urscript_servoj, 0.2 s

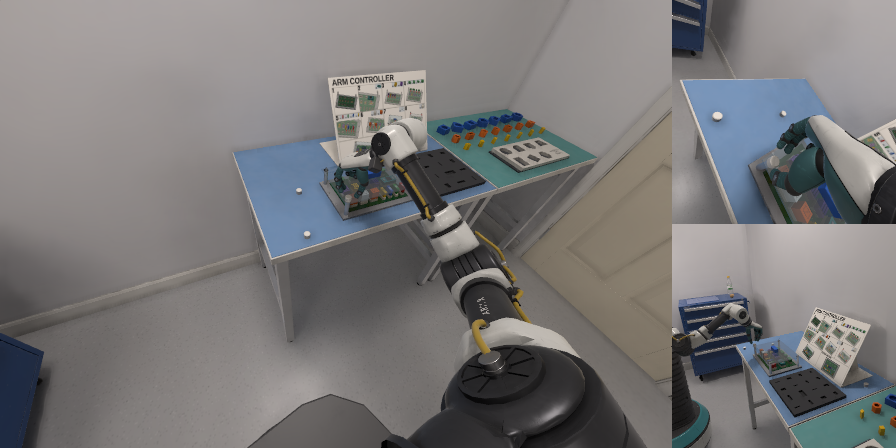R joints 35 50 94 62 -83 -17, 549 -450 104, 0 0 -100, 92 38 0, 31, tips 15 24 124, 24 70 126, 6 70 125, -10 41 66, -21 39 60. Torso joints 221. Base. Head -36 40. Camera 135 -55 574, 51 -45 -73, -58 -81 9
servoj([0.6041, 0.8667, 1.6445, 1.0890, -1.4500, -0.2903])
rq_move(173)
set_thumb([0.015, 0.024, 0.124])
set_index([0.024, 0.070, 0.126])
set_middle([0.006, 0.070, 0.125])
set_ring([-0.010, 0.041, 0.066])
set_little([-0.021, 0.039, 0.060])
set_torso([0.221])
set_base([0.000, 0.000, 0.0000])
set_head([-0.6266, 0.6966])

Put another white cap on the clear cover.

servoj([0.5966, 0.8468, 1.6943, 1.0643, -1.4681, -0.2484])
set_little([-0.022, 0.039, 0.060])
